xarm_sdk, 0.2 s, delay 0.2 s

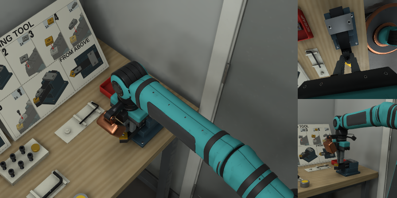R 463 -139 91, 0 -1 -100, -99 17 -1, 18. Camera 47 561 1351, 27 -52 -81, -86 -51 5
arm.set_servo_cartesian([463.3, -139.2, 91.0, -179.7, -0.6, -99.5])
arm.set_gripper_position(135)

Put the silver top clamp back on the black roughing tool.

arm.set_servo_cartesian([463.2, -139.3, 86.0, -179.7, -0.6, -99.5])
arm.set_gripper_position(0)
